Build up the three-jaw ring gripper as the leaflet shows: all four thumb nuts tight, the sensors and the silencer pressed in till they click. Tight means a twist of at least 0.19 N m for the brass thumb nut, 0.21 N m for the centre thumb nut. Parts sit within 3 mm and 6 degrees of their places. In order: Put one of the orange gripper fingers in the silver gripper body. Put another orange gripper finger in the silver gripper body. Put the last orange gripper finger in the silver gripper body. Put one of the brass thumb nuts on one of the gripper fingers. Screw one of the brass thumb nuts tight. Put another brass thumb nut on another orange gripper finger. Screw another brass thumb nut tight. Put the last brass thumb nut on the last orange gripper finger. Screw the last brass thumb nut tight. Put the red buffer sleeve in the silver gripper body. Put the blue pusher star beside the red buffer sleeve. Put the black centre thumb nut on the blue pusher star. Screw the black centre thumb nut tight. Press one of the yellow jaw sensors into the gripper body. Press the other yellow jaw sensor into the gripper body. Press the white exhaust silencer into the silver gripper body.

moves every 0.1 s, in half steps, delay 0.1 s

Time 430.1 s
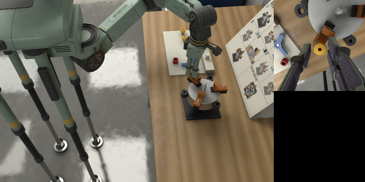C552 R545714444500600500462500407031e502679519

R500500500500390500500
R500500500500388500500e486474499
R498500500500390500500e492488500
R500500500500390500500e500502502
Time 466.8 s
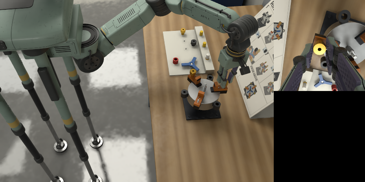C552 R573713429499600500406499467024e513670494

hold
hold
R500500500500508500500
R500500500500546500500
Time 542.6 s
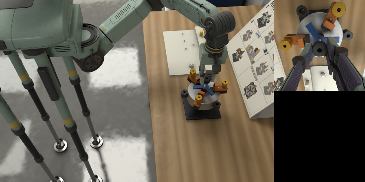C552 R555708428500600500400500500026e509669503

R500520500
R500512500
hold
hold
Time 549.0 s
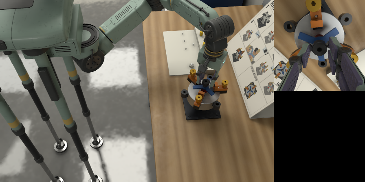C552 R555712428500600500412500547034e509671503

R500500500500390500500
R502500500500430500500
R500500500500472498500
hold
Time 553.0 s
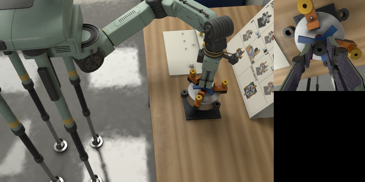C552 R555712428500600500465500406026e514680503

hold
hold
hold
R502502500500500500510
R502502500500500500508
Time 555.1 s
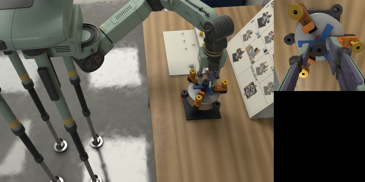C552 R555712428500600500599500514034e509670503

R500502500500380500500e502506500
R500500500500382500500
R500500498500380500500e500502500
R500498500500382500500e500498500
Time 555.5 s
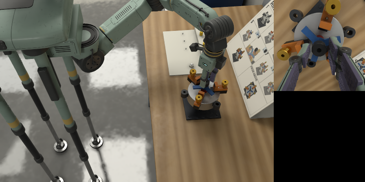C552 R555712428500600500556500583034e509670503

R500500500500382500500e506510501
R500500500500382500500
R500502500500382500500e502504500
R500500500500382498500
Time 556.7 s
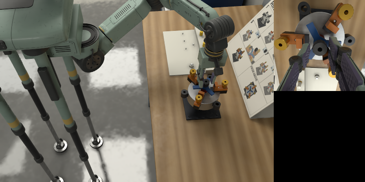C552 R555712428500600500401500486034e508668503

R500500500500500500483
R500500500
hold
hold
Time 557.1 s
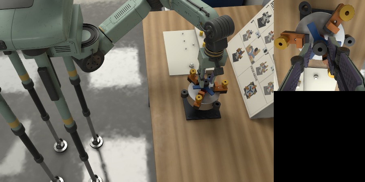C552 R555712428499600500401500485027e508668503

hold
hold
hold
hold
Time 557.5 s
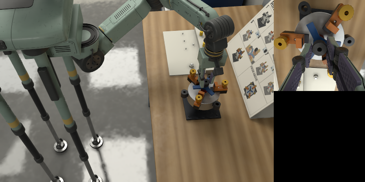C552 R555712428500600500401500486026e508668503

R500500500500526500500
R500500500500570500500
R500500500500604500500e518534501
R500500500500616500500
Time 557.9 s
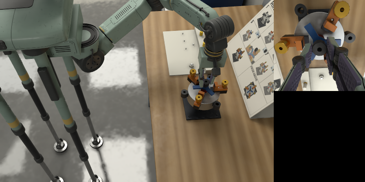C552 R555712428500600500400500507026e509671503

R500500500500620500500e516534499
R500500500500618500500
R500500500500618500500e508520500
R500500500500618500500e502504500
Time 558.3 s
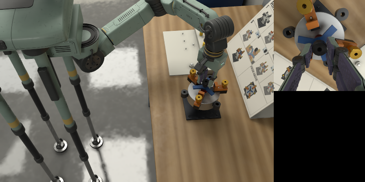C552 R555712428500600500437500578026e513678503

R500500502500620500500e502504500
R500500502500618500500e498496502
R500500502500618502500e500502500
R500500502500618500500e498496502
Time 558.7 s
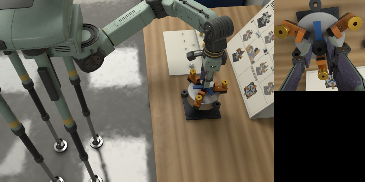C552 R555712428500600500516500599026e513679503

R500500502500620500500e500502502
R500500502500620500500e500500502
R500500502500618500500e500500500
R501500504500616500500e502504500
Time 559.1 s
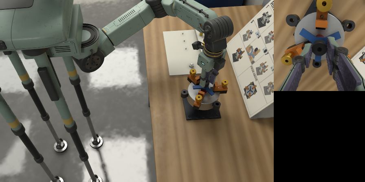C552 R555712428500600500585500553026e513679503

R501500504502618500500e498496502
R501500504502620500500e500502500
R502500502500618500500e498494500
R502500502500620500500e500500500
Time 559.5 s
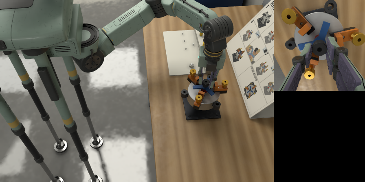C552 R555712428500600500597500474026e513679503

R502500502502620500500e500498500
R504500503502620500500e500498498
R504500503502620500500e502506498
R504500503500618500500e500500498
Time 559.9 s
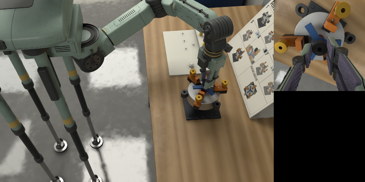C552 R555712428500600500545500411026e513679503

R504500503500618500500e500500498
R502500500500618500500e507510495
R502500500500592500500
R502500500500548500500
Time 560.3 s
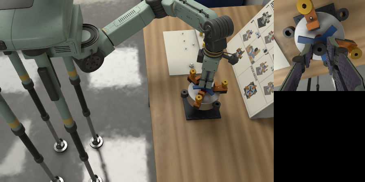C552 R555712428500600500464500407026e514680503

R502500500500514500500
hold
hold
R502500500500500500510
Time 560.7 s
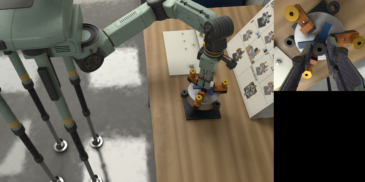C552 R555712428500600500444500417026e515682503

R502500500500500500508
hold
hold
R500500500500474500500
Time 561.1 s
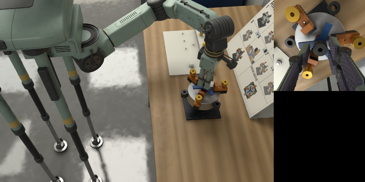C552 R555712428500600500444500417034e515682503

R500500500500430500500e489476504
R500498500500396500500
R500498500500382498500e481462505
R500500500500382500500
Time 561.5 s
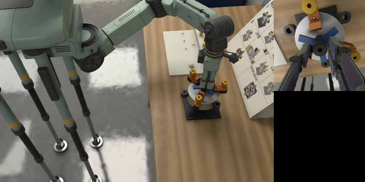C552 R555712428500600500492500400034e513679503

R500500502500380500500e479460502
R498498500500384500500
R498498500500382500500e490480500
R500500500500380500500
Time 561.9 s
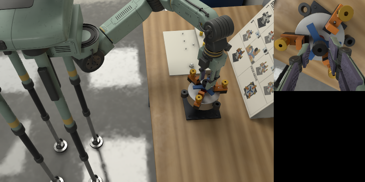C552 R555712428500600500569500427034e510671503

R500502500500380500500e500500502
R500500500500382500500
R500500500500380500500e504506501
R500500500500380500500
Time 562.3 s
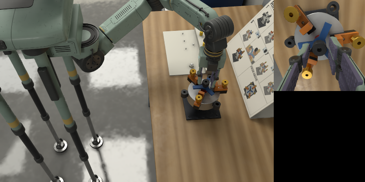C552 R555712428500600500600500502034e509670503

R500500500500380500500e502506500
R500500500500382500500
R500500500500382500500e504506499
R500500500500382500500
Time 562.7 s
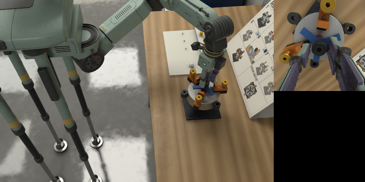C552 R555712428500600500565500576034e509670503

R500500498500382500500e504506499
R500500500500380500500
R500500500500380500500e504506499
R500500500500382500500
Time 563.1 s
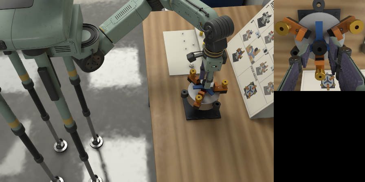C552 R555712428500600500487500599034e509670503

R500500498500382500500e504506499
R500500500500382500500
R500500500500384500500e502506500
R502498502500384500500
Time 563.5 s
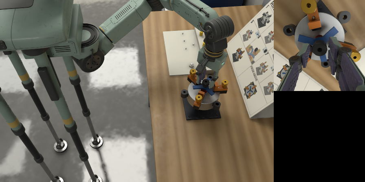C552 R555712428500600500418500557034e509670503

R502500500500380500500
R502500500500406500500
R498500500500452500500
hold
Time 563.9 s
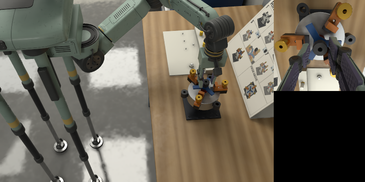C552 R555712428500600500401500489034e507667503

R500500500
R500498500500500500483
hold
R500500500
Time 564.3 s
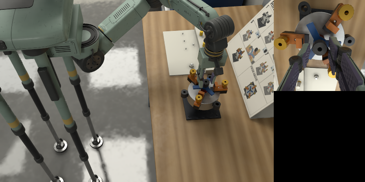C552 R555712428500600500401500486033e507667503

hold
hold
hold
hold
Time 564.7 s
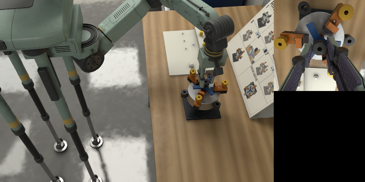C552 R555712428500600500401500486026e507667503

hold
R502500500500526498500
R500500498500570500500
R500500498500604500500
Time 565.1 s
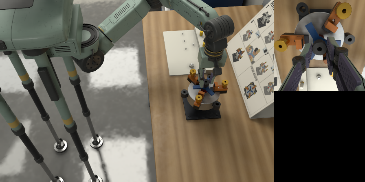C552 R555712428500600500400500499026e507667503

R500500500500616500500e518536503
R500500500500620500500
R500500500500618500500
R500500500500616500500e514534501
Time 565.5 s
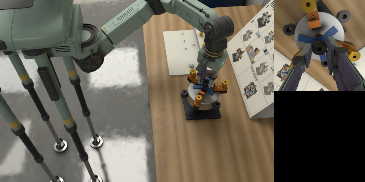C552 R555712428500600501430500572026e512675503

R500500500500618500500e504510501
R500502500500618502500e500502502
R500502502500618502500e500500502
R500502502500620500500e500502502
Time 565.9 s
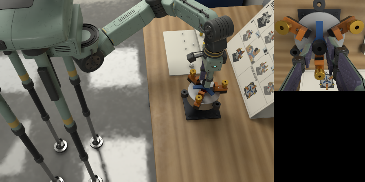C552 R555712428500600500507500600026e513679503

R500502502500616500500e502506500
R500502502500616500500e498496502
R499502504500616500500e500502502
R499502504500618502500e498496502
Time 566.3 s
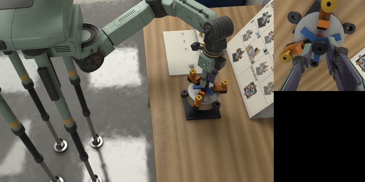C552 R555712428500600500578500562026e513679503

R501502504502620502500e500500500
R501502504500616500500e500500500
R501502504500616500500e500500500
R501502504500616500500e504508499
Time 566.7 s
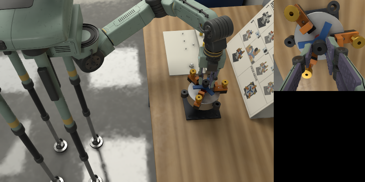C552 R555712428500600500599500483026e513679503

R501502504502618500500e500500500
R504502503502618500500e500500498
R504502503500618500500e500500500
R504502503500616500500e500498500
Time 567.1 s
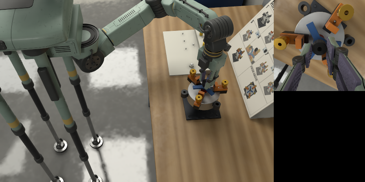C552 R555712428500600500553500415026e513679503

R504502503500618500500e502504498
R504502503500618500500e498496500
R504502501500620500500e502502498
R504502501500592500500
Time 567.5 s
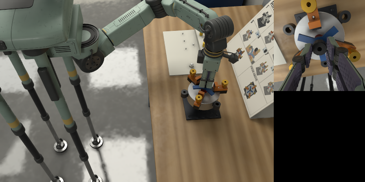C552 R555712428499600500474500404026e513679503

R504502501500550498500
hold
hold
R504502501500500500510
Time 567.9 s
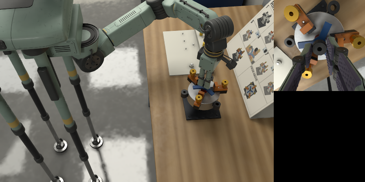C552 R555712428500600500444500417026e514681503

R504502501500500500508
hold
hold
R498498500500492498500
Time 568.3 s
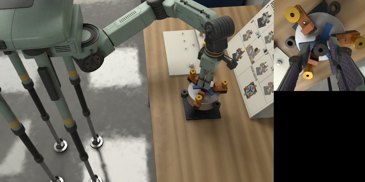C552 R555712428499600500444500417034e514681503

R498498500500454498500e491482502
R500498500500410500500
R500498500500388500500e483466503
R500498500500384500500
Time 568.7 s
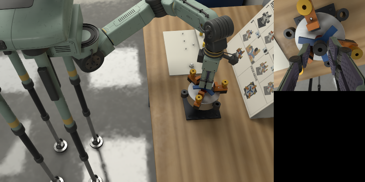C552 R555712428500600500492500400034e512677503

R500498502500384500500e479460502
R500500500500384500500
R500500500500382500500e490482500
R498500500500382500500
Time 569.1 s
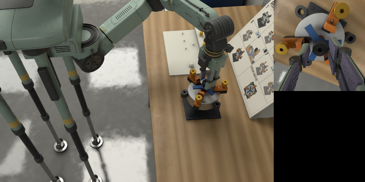C552 R555712428500600501560501420034e509671503

R500500500500382500500e502504502
R500500500500380500500
R500500500500382500500e502506502
R498500500500382500500
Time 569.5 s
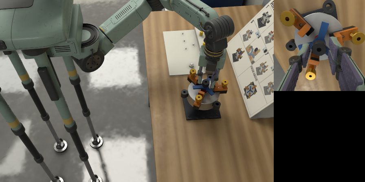C552 R555712428500600500600500490034e509670503

R498500500500382500500e502506500
R500500500500382500500
R500502500500384500500e504506501
R500500500500382500500
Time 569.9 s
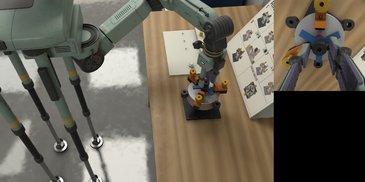C552 R555712428500600500575500567034e509670503

R500500498500382500500e504506499
R502500500500382500500
R500500498500382500500e504508499
R500500500500384500500
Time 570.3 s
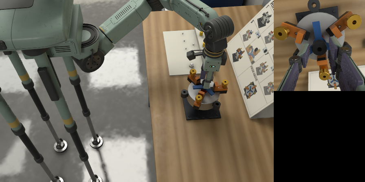C552 R555712428500600500490500599034e509670503

R500500500500384500500e504506499
R502500502500382500500
R500500500500384500500e504506499
R500500500500392500500
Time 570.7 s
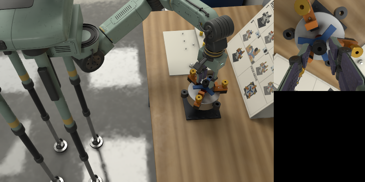C552 R555712428500600500426500568034e509670503

R500500498500430500500
hold
hold
R500500500500500500482
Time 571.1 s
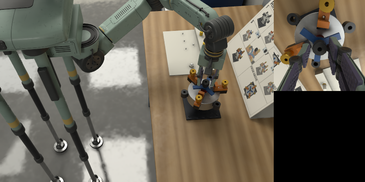C552 R555712428500600500405500532034e509669503

hold
hold
hold
hold
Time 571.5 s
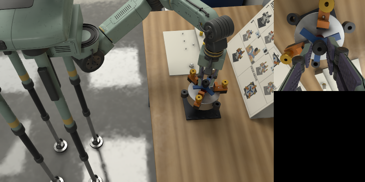C552 R555712428500600500405500532027e509669503

hold
hold
hold
R502500500500508500500
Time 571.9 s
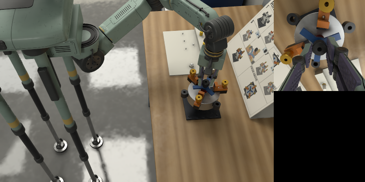C552 R555712428500600500405500532026e509669503

R500500500500546500500
R500500500500588500500
R500500500500614500500e518538503
R500500500500618500500
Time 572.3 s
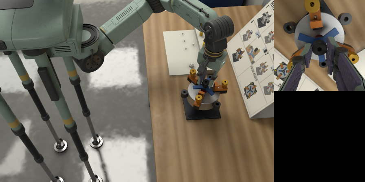C552 R555712428500600500426500567026e510673503

R500500500500616500500
R500500502500620500500e506516501
R500500502500618500500e500502502
R500500502500616500500e500500502
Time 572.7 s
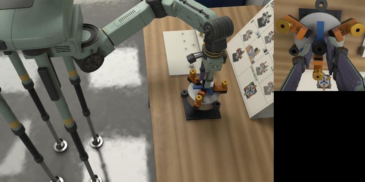C552 R555712428500600500500500600026e514679503

R500500502500616500500e498496502
R500500502500618500500e502504500
R502500502500616502500e500502500
R502500502500618500500e500500500
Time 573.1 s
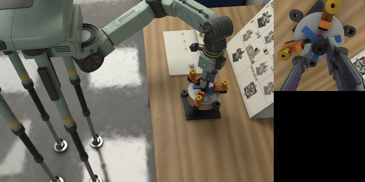C552 R555712428500600500573500568026e513679503

R502500502500616500500e500502500
R502500502500616500500e498496502
R502500502500618500500e502502498
R502500502500618500500e498494500
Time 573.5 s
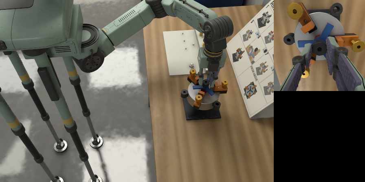C552 R555712428500600500600500492026e513679503

R502500502500618500500e500500500
R502500502500618500500e498496500
R502500502500618500500e500498498
R502500502502618500500e502502498
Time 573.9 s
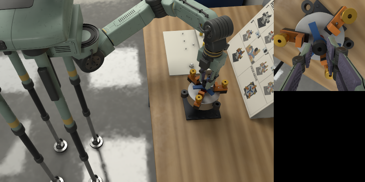C552 R555712428500600500561500421026e513679503

R502500500502618500500e500496498
R502500500500618500500e502502498
R502500500500620500500e496494501
R502500500500614500500e500500500
